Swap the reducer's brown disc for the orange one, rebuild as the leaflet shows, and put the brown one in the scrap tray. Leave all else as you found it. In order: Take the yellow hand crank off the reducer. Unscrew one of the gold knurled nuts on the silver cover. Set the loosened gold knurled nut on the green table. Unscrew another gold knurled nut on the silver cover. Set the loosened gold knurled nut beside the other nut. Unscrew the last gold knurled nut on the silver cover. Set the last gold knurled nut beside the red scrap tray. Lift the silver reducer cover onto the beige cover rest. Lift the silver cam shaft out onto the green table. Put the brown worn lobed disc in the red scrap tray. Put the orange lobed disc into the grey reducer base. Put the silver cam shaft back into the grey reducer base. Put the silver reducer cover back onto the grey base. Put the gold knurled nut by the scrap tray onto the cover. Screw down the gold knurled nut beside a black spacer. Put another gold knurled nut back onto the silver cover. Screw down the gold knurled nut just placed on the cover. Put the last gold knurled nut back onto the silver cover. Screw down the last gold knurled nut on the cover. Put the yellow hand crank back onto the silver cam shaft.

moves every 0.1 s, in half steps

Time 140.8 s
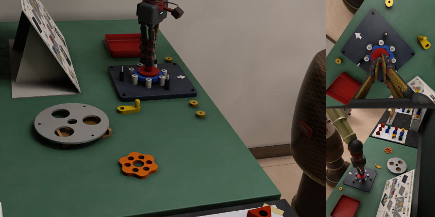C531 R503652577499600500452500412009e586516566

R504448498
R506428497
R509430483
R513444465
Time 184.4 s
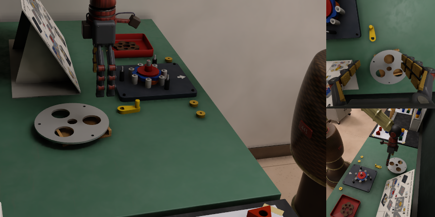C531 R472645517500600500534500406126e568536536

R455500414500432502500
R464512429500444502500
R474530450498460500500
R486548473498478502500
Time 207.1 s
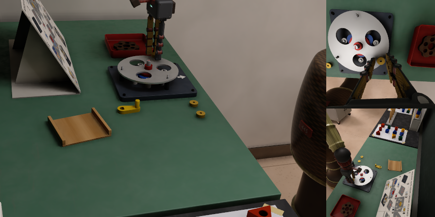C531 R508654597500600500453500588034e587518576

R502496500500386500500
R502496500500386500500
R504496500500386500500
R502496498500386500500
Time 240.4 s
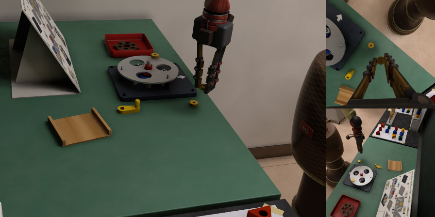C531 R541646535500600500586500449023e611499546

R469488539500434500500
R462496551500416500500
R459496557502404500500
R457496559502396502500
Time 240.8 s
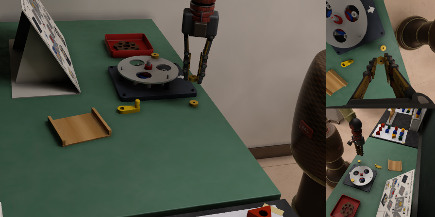C531 R533645544501600500600499503023e606501550

R455496558500394502500
R457496561500394502500
R457498559502398502500
R462498551502410502500
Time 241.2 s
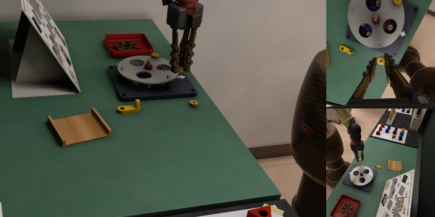C531 R525645555500600499577500564023e601504556

R469500539502424500500
R480510528502446500500
R489522517500464502500
R495526508500482502500
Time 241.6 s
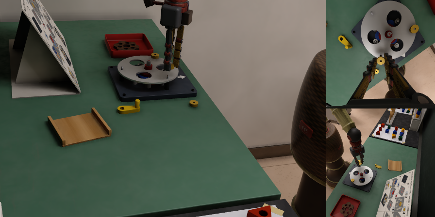C531 R518648563501600500535500594023e596508559

R500520502
R502510500
R504502498
hold
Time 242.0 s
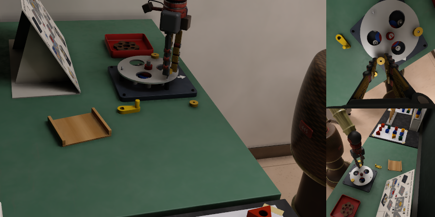C531 R518651564500600500533500594023e594509559

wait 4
R502496498
hold
hold
hold
R504498498
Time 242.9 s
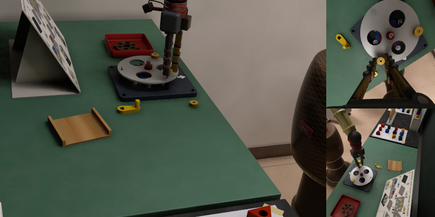C531 R518651564500600500533500594023e594509559

R504502498
R504506498
R502506498
R502506498
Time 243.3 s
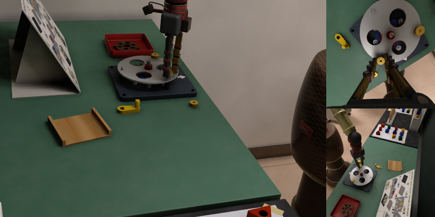C531 R518653563500600500533500594023e594510559

R502506498
R504504498
hold
hold
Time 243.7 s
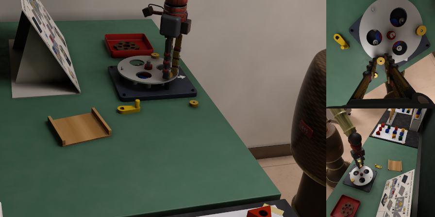C531 R518654563500600500533500594023e593511559

R504498498500546500500
R504498500500592500500
R504498498500612500500
R504498498500614500500
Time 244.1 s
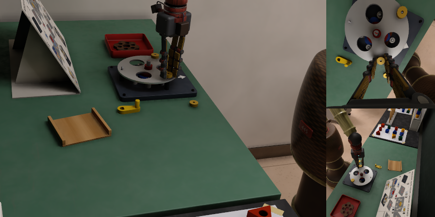C531 R518654563500600500581500558023e593511559

R504498498500614500500
R504498498500614500500
R504498498500614500500
R504498498500616500500
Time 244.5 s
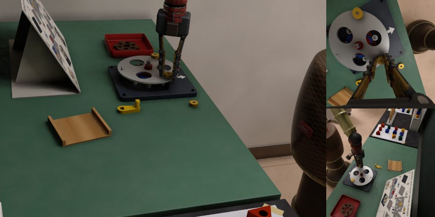C531 R518654564500600500598500480023e593511559

R504498498500616500500
R504498498500614502500
R504498498500614502500
R504498496500616500500
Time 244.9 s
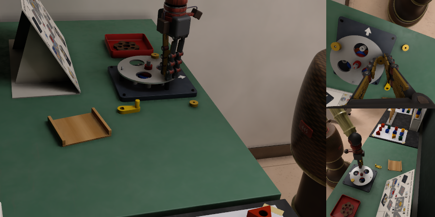C531 R518654564500600500552500415023e593511559

R504498496500616500500
R504498496500614500500
R504498496500614500500
R502498496500614500500
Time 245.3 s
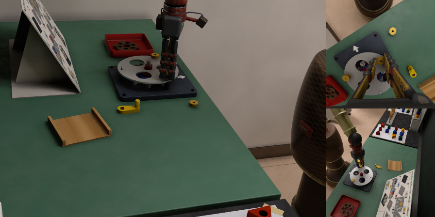C531 R518654564500600500473500404023e593511559

R502498496500616500500
R502498496500616502500
R502498496500614502500
R502498496500614500500
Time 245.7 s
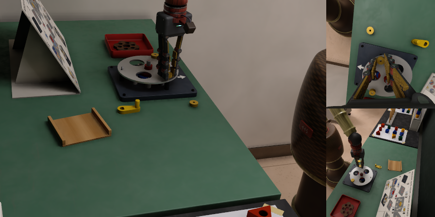C531 R518654564500600500416500446023e593511559

R502498496500614500500
R502498498500614502500
R502498498500614502500
R502498498500616502500
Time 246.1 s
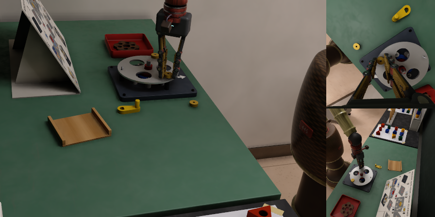C531 R518654564501600500406500534023e593511559

R502498498500616502500
R502498498500614502514
R502498498500614502511
R502498498500606502500
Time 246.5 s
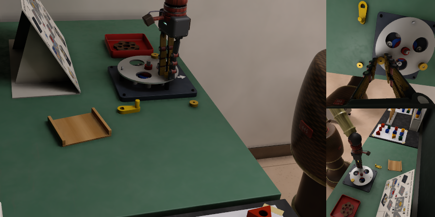C531 R518654563500600500461500592023e593511559

R502496498500568500500
R502496500500520500500
R502496500500460500500
R502496500500412502500
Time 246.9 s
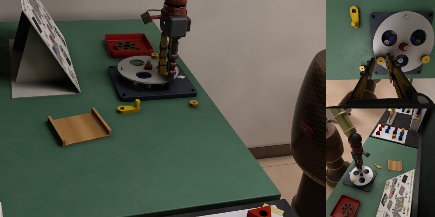C531 R518654564501600500461501592034e593511559

R502496498500390502500
R504496498500386500500
R502496498502386500500
R502496500500386500500
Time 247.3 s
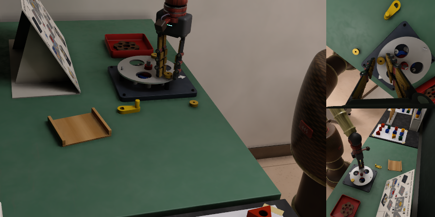C531 R518654563500600500406500534034e593511559

R502496500500386500500
R502496500500386500500
R502498498500386500500
R502498498500386500500
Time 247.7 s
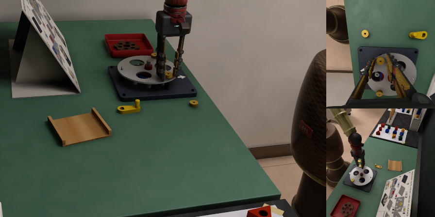C531 R518654563500600500411500455034e593511559

R502496500500386500500
R502496500500386500500
R504496500500386500500
R504496498500386500500
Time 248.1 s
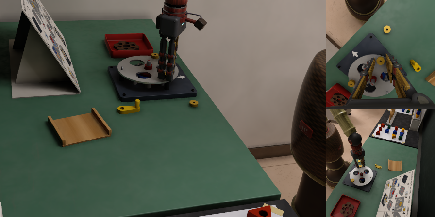C531 R518654564500600500473500404034e593511559

R502496498500386500500
R502498498500386500500
R502498500500386500500
R502496500500386500500
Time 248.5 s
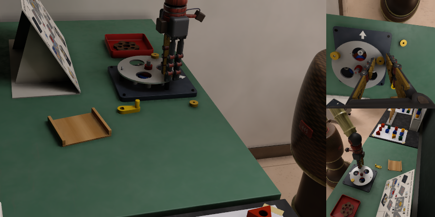C531 R518654563500600500552500415034e593511559

R502496500500386500500
R502496498500386502500
R502496498500386502500
R502496500502386500500
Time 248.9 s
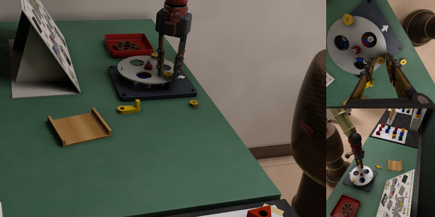C531 R518654563500600500598500480034e593511559

R502498500502386500500
R502498498500386500500
R504496498500386500500
R504496500500386500481
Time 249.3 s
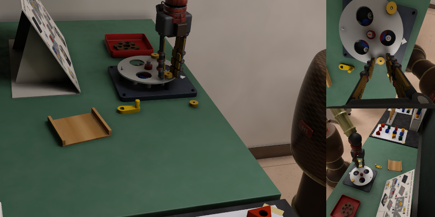C531 R518654563500600500587500550034e593511559

R502496500500386500500
R502496498500394500500
R502496498500432500500
hold
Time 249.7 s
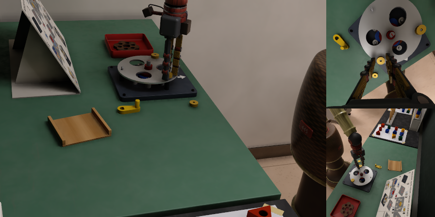C531 R518654563500600500533500594031e593511559

hold
hold
hold
hold
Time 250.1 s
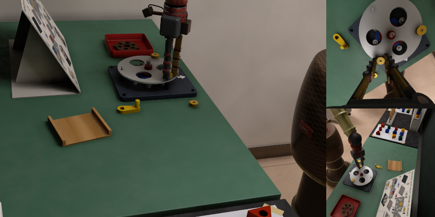C531 R518654564500600500533500594023e593511559

R502496498500544500500
R502496498500590502500
R502496500500612502500
R502496500500614500490
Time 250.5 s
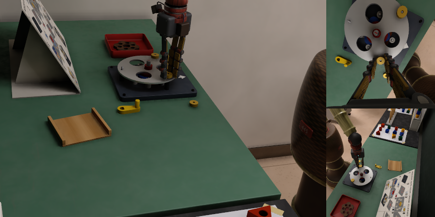C531 R518654563500600500581500558023e593511559

R502496500500614500500
R502496500500614500500
R502496500500614500500
R504496500500614500500
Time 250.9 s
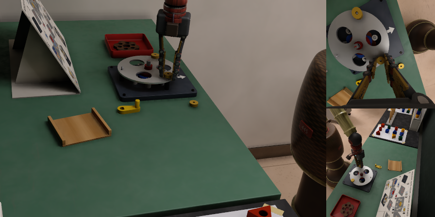C531 R518654563500600500598500480023e593511559

R504496500500614502500
R504496498500614500500
R504496498500616500500
R504496498500614500500
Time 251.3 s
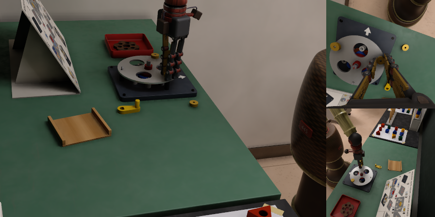C531 R518654564500600500560500420023e593511559

R504496498500614500500
R504496498500614500500
R504496498500614500500
R504496498500614500500
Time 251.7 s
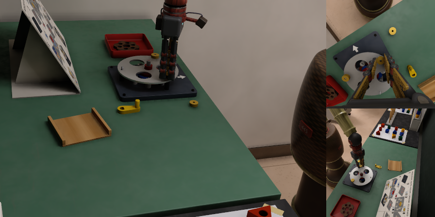C531 R518655564500600500473500404023e593511559

R504496498500614500500
R504496498500614500500
R504496496500614500500
R504496496500614500500
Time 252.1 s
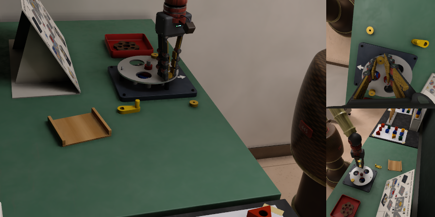C531 R518655564500600500411500455023e593511559

R504494496500614500500
R502494496500616500500
R502494496500616500500
R502494496500614500500
